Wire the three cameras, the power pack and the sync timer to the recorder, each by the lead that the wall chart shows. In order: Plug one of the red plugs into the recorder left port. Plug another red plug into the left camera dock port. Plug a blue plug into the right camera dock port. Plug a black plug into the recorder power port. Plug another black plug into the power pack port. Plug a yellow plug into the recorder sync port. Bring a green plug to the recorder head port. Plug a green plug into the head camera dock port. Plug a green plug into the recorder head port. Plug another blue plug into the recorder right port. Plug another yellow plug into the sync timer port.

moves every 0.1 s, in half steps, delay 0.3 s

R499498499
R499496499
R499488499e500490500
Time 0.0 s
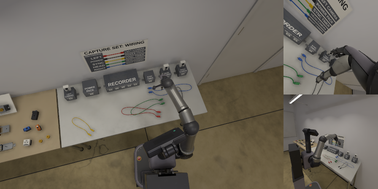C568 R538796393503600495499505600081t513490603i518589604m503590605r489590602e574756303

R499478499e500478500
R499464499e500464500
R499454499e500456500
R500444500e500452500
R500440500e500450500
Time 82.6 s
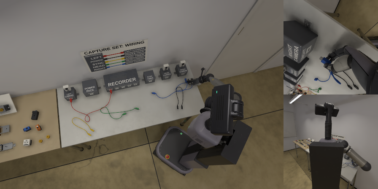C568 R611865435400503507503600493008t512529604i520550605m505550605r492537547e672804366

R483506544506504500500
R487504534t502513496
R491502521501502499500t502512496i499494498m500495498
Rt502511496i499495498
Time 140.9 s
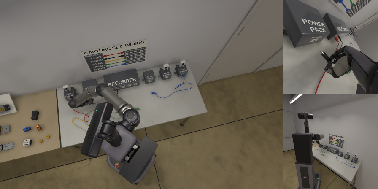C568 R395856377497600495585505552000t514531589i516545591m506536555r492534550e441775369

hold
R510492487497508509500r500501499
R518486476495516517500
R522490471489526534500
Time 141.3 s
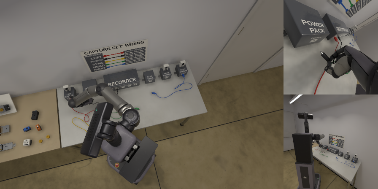C568 R395855377497600495585505552000t514531589i516545592m506537553r492535548e441775369

R522502474487530546500t502510496i502490494
R521516481483530556500t502512494i503488492
R518524487484528560500t502514493i503487491
R515532493487526560500t502515491i503485489
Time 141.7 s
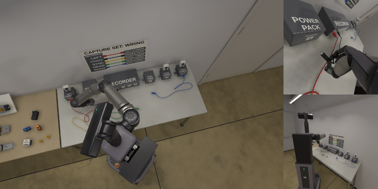C568 R399854373480597491589522541000t514531589i516545592m506537553r492536547e449771376

R513538498490524557500t503517490i504484488
R509540505491516547500t503517489i504483487
R504536510494510536500
R503524508t503516491i503485489
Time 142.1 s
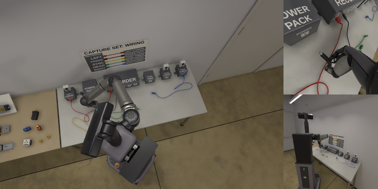C568 R402859373445583490580556523000t514532589i516545591m506537553r492536547e464773384

Rt503511494i503489493m500501499
R500502500500500503500t502508496i501492495r500500499
hold
hold
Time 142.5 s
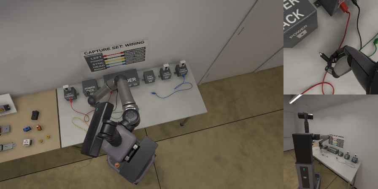C568 R403864374432573490571568518000t514532590i516545591m506538553r492536547e470775385

Ri497493496
hold
hold
R497472497500498489500
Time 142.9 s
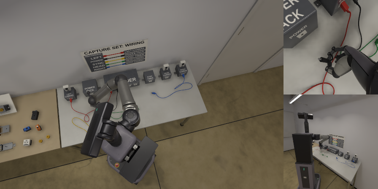C568 R403864375432573490571569518000t513532590i521543591m506538552r492536546e470775385

R493446496502494474500e479478496
R487436496505488457500e447472486
R486450495509484442500t503510495i496492495m500500501r500500501
R483472495511482433500t504512494i497491494
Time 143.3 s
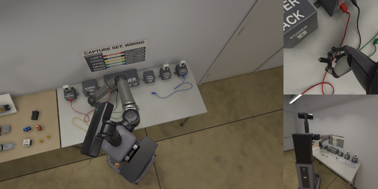C568 R403860375436576490574564519000t512532590i521543591m506538552r492536546e469773385

R483496495513480432500t504514492i498488492
R482524496514476436500t505515491i501485489
R483546498513474443500
R486558497509478462500t505512494i502488492
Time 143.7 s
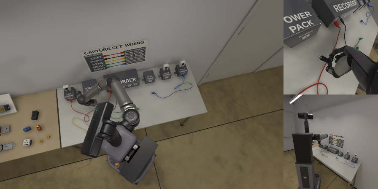C568 R400855374470595490590532531000t511533590i516544592m505538553r492536547e453771378

R490562499502486480500t505514492i503486490
R496558499t505516491i503485489
R500552497t505515491
R500542497501498501500t505513493i503487491
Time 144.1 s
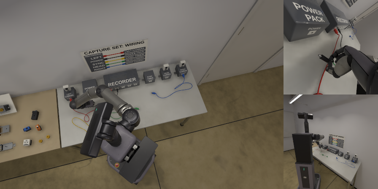C568 R396865373497600493590506544000t511533590i516544592m505538553r492536547e439781365

R500532497t505508496i502491495m500500499r500500499
R500522497
R501514499
Ri502491494
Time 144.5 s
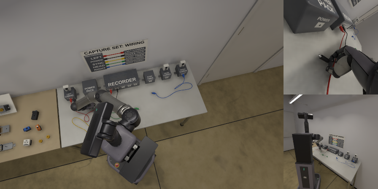C568 R396873373498600493589505545000t511533590i516544592m506538553r492536547e437788361

hold
R500500497
hold
hold
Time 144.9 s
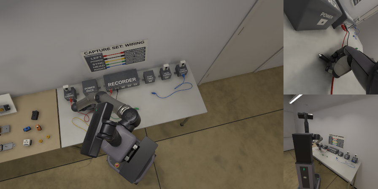C568 R396875373498600493589505545000t512532590i516544592m506538552r492536546e437789360

Rm500500501r500500501
Rt503505497i501496496m500499503r500499503
Rt502496500i499506499m500498506r500497505
Rt502491502i498512500m500499509r500499505
Rt502490501i498512500m500499507r500499505
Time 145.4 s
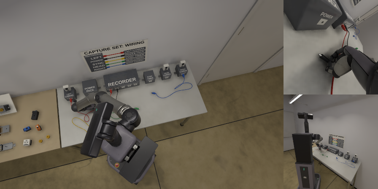C568 R396875373498600493589505545000t512532590i516544592m506538552r492536547e437789360

Rr500500505
Ri500503500
hold
R501496499
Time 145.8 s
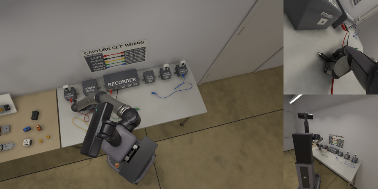C568 R396875373498600493589505545010t514523591i514556591m506536561r492534553e437789360

R501486499t500501500
R501472499
R505462491
R510458484
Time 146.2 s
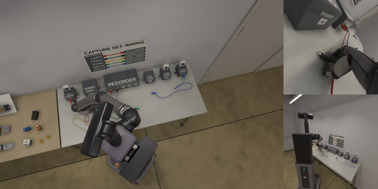C568 R396874373498600493589505545012t514522591i515557591m506536562r492534556e437789360

R511464480
R511472480
hold
R503492491
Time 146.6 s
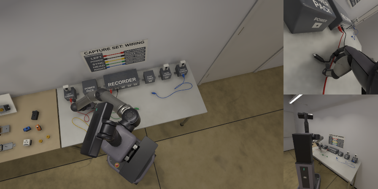C568 R398868371497600493589505545012t514522591i515557592m506536562r492534556e439783364

hold
hold
hold
R500476503500496500500
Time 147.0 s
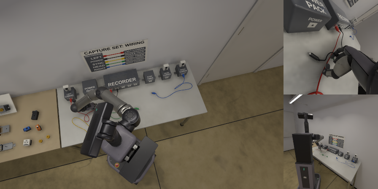C568 R398866369498600493589505545012t514522591i515557592m506536562r492534556e439782365

R497458509501490501500
R492466517503476500500
R491496521504466501500
R491524519503468500500
R493534513501478501500
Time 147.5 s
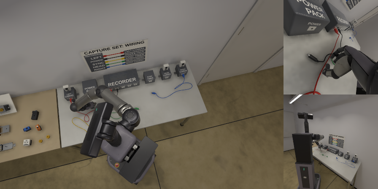C568 R398861371497600493586506550012t514522591i515557592m506536562r492534556e440778367

R496526504501488501500
hold
hold
hold
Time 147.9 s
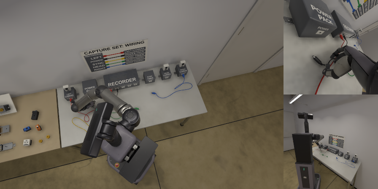C568 R396866373498600494577505563012t514522591i515557592m506536562r492534556e439780366

R494514506500502500500
R486528512
R485538513
R489538509
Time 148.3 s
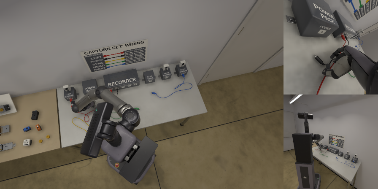C568 R396867373498600495577505564012t514522591i515557592m506536562r492534556e439780366

R497532503
R500524500
hold
R500504497
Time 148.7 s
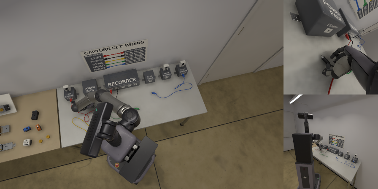C568 R393874375498600494578505563012t514522591i515557592m506536562r492534556e437787361

hold
Rt500499500
Ri500499501
Rt500503500i500496501
Rt500504500
Rt500504500i500495500
Rt500503500i500495500
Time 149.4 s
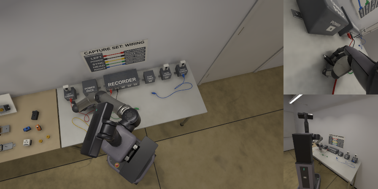C568 R394875376498600495577505563012t514522591i515557591m506536562r492534556e437788360

Ri501495500
Rt500502500i500496501
R501500499t500500499i500500501
R503496497t501504497i501495497m500501499r500500499
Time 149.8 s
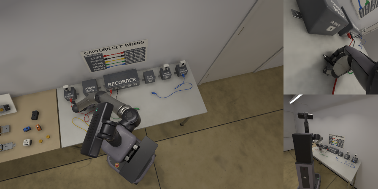C568 R393875375498600495577505563004t515527591i515551591m506536562r492534556e437788360

R503488497t501512494i502489493m500500498r500500497
R500464497t502517491i503484489m500500497
R500440497r500500498
R499420499t503517491i502484490m500500497r500500498
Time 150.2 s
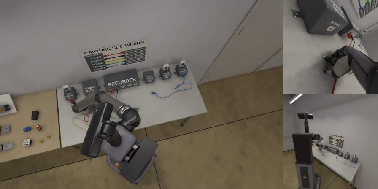C568 R394875375498600495577505563002t515528590i516548591m506536561r492534555e437787361

R500414500r500500498
R500424500m500500497r500500498
R503442497r500500498
R501466496
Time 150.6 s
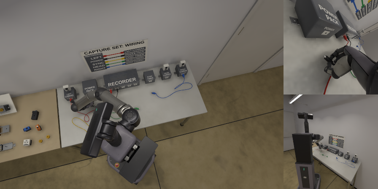C568 R394865375498600495577505563000t514529589i516547591m506536558r492534552e439778366

Rm500500498r500501498
hold
R501498499
Rm500501499r500501498
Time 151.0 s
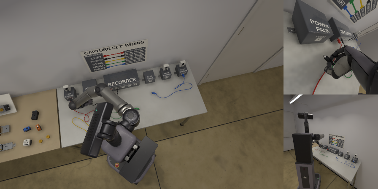C568 R394856375498600495577505563000t514529589i516547591m506536555r492534550e440773368

hold
R503498497500504500500
R508496491497514503500
R515496484492528509500
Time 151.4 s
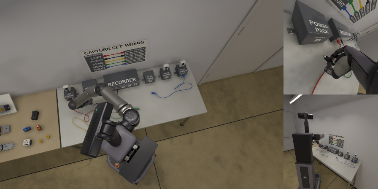C568 R394855375498600494577505563000t514529589i516547591m506537553r492536547e440773368

R521504484486544517500
R525514488481554526500
R525528497481556532500
R524538504481554534500
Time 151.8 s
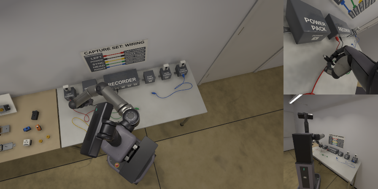C568 R396855374492599491585511551000t514529589i516547591m506537553r492536547e443773371

R517542511485544530500
R510538515491530524500
R503524514496516513500
hold
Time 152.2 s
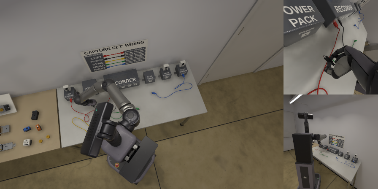C568 R401861375470594486593533519000t514529589i516547591m506537553r492536547e453775378

hold
hold
R497500514499500501500
R494502530
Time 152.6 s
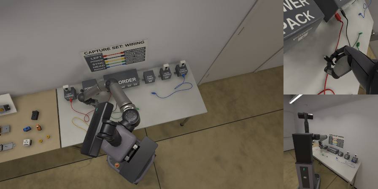C568 R401864378463592487592538512000t514529589i516547591m506537553r492536547e455777379

R488506550497502500500
R487508560497504500500
R486508558
R487504551t504516491i503484488m500501499
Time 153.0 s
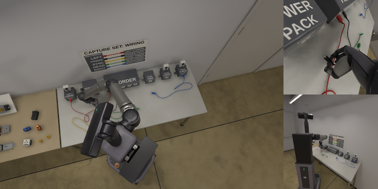C568 R401865382463592486592539511000t514529589i516547591m506537553r492536547e455778379

R491502536500500500500
R495498523
hold
R500498503
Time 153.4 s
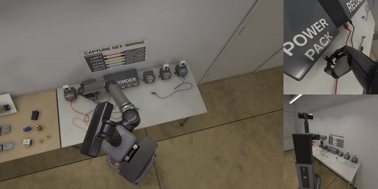C568 R398866392463592485592539509001t515529589i516547591m506538553r492536547e453781377

hold
hold
hold
R499498499
R496500502
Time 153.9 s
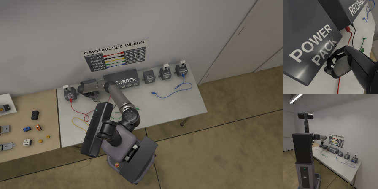C568 R398866393463592485592539509001t515529589i516547591m506538552r492536547e452781376

R496500504
R496498504
R497496506
R499496507
R497498509
R496498510
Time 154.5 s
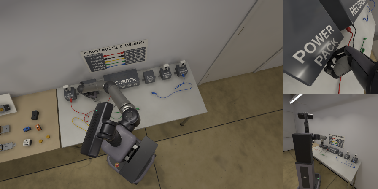C568 R397867394463592485592539509001t515529589i516547591m506538552r492536547e452782376

R496498510
hold
hold
hold
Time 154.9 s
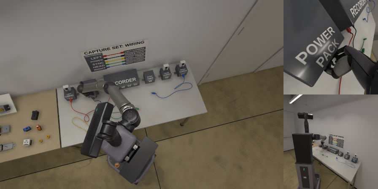C568 R397867395463592485592539509001t514529589i516547591m506538552r492536547e451783375

R496498510513504501500
R493498516523508502500
R492496520523508502500
R492496523
R492496520t505516492
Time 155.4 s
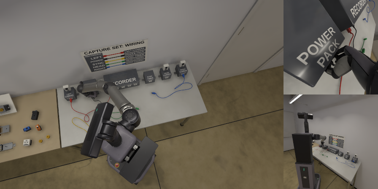C568 R397867396463592488592539509001t514529589i516547591m506538552r492536547e451782375

R490496516
Rt503516491i503483489
hold
R492496514501500501500
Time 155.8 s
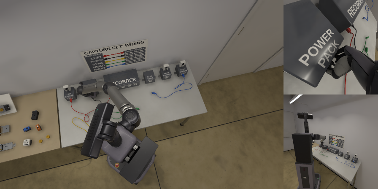C568 R396866397462592496592538510000t514530589i516548591m506538552r492536547e450782374

R493496513
hold
hold
R499496504
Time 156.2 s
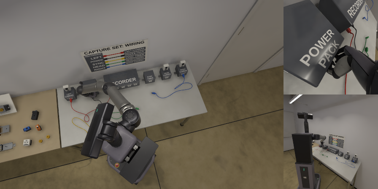C568 R396866397462592497592539509000t512531589i516549592m506538552r492536547e450782374

R504496496
R505498491
R505498489
R505498489
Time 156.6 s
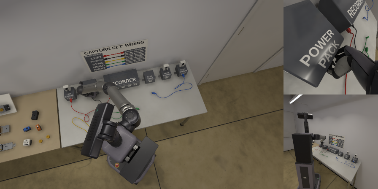C568 R396866397461592497592539509000t512531589i516549592m506538552r492536547e451781375

hold
hold
hold
Rt501508496i501491495
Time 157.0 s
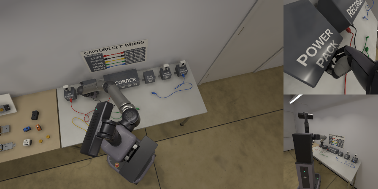C568 R397866396461592497592539510000t514530589i516548592m506538552r492536547e451781376

Rt499500500i500499500
Rt500499500i500501500
Rt500498500i500503500
Rt500497499i500504499
Rt500494501i500508499m500499502r500499502
